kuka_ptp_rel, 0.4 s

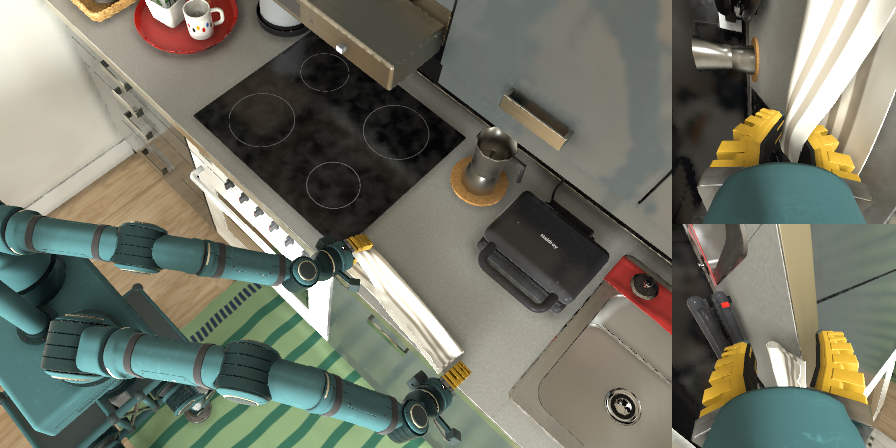R joints 49 49 -13 61 73 40 164, 572 -725 926, 81 -7 -59, -59 5 -81, 61. L joints -58 94 -29 44 106 -30 20, 664 -371 933, 91 -16 -38, -37 6 -93, 0. Torso joints 97. Camera 170 -710 2226, 34 30 -89, 71 -71 3

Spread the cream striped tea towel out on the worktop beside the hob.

R: GRIP(59.8)
L: GRIP(0.0)
